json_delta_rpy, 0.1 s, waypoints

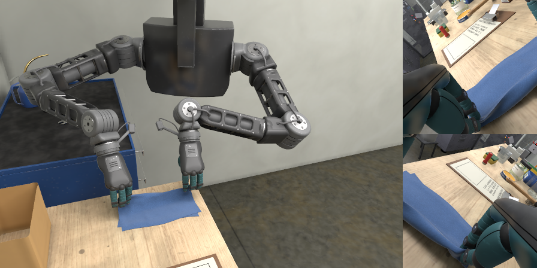R 570 -115 935, 1 1 -100, 84 54 2, 0, tips 14 38 125, 22 48 125, 4 48 126, -12 47 121. L 499 50 934, 2 1 -100, -96 -27 -2, 0, tips 16 -34 123, 21 -47 124, 5 -41 122, -13 -47 122. Base. Camera 1151 111 1515, -86 -4 -52, -7 100 4

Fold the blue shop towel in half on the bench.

{"right": {"position": {"x": 10.0, "y": 0.7, "z": 20.0}, "grip": 0.01, "thumb": {"thumb_x": 7.2, "thumb_y": 46.1, "thumb_z": -27.9}, "index": {"index_x": -4.6, "index_y": -25.9, "index_z": -14.9}, "middle": {"middle_x": 1.0, "middle_y": -13.8, "middle_z": -8.2}, "ring": {"ring_x": 0.0, "ring_y": 0.3, "ring_z": 0.4}}, "left": {"position": {"x": 10.0, "y": 0.7, "z": 20.0}, "thumb": {"thumb_x": 4.9, "thumb_y": -39.7, "thumb_z": -22.0}, "index": {"index_x": -4.0, "index_y": 24.7, "index_z": -14.9}, "middle": {"middle_x": 0.5, "middle_y": 6.4, "middle_z": -5.0}, "ring": {"ring_x": 0.0, "ring_y": -0.5, "ring_z": 0.0}}, "base": {"forward": -0.1, "left": 0.2, "turn_left": 0.0}}
